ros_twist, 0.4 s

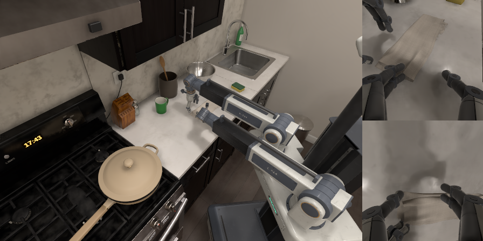R 393 -632 42, -15 -17 -97, -59 -77 22, 74, tips 0 -47 146, 12 44 147, -12 44 147. L 317 -519 33, -26 -66 -71, -92 39 -2, 74, tips 0 48 145, 12 -43 147, -12 -43 147. Camera 610 447 952, -9 -71 -69, -99 11 2

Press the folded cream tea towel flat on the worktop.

right_twist: {linear: {x: 0.014, y: 0.006, z: 0.035}, angular: {x: 0.11, y: -0.05, z: -0.04}}
right_gripper: {position: 0.074}
right_thumb: {thumb_x: 0.000, thumb_y: 0.000, thumb_z: 0.000}
right_index: {index_x: 0.000, index_y: 0.000, index_z: 0.000}
right_middle: {middle_x: 0.000, middle_y: 0.000, middle_z: 0.000}
left_twist: {linear: {x: 0.029, y: -0.012, z: 0.011}, angular: {x: 0.02, y: -0.10, z: 0.00}}
left_gripper: {position: 0.046}
left_thumb: {thumb_x: 0.000, thumb_y: -0.027, thumb_z: 0.000}
left_index: {index_x: 0.000, index_y: 0.034, index_z: 0.000}
left_middle: {middle_x: 0.000, middle_y: 0.033, middle_z: 0.000}
